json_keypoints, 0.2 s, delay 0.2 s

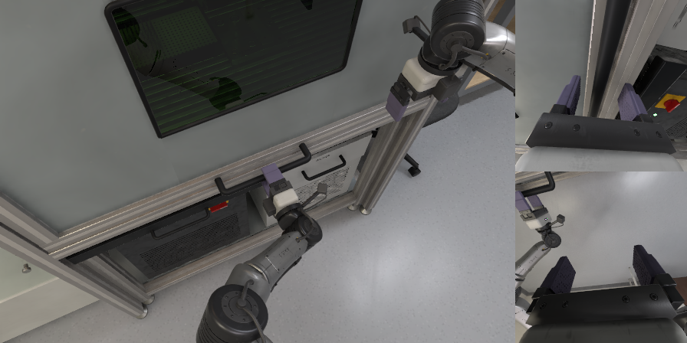R 602 -155 1183, 0 0 -100, 0 -100 0, 94. L 712 100 895, 100 0 0, 0 0 -100, 62. Camera 294 307 1765, 45 -19 -87, -42 -91 -2
{"right": {"points": [601.8, -155.3, 1302.8, 601.8, -98.3, 1182.8, 601.7, -212.3, 1182.8]}, "left": {"points": [592.0, 99.5, 895.1, 712.1, 99.5, 854.5, 712.0, 99.6, 936.0]}}

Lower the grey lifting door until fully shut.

{"right": {"points": [601.8, -155.3, 1302.2, 601.8, -98.3, 1182.1, 601.7, -212.3, 1182.2]}, "left": {"points": [539.9, 99.4, 895.1, 660.0, 99.5, 845.5, 659.9, 99.6, 945.0]}}
